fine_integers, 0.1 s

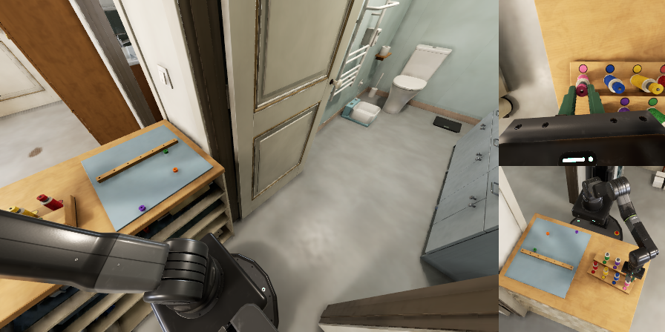R 602 425 121, 14 -1 -99, -5 -100 0, 19. Base. Head -45 48. Camera -113 -53 576, 47 -47 -74, -71 -71 0
60223,42465,12133,31299,-774,2281,1950,0,0,0,-7869,8392

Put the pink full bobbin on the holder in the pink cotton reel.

60259,42342,12219,31297,-775,2285,35,-4,-4,1,-7866,8391
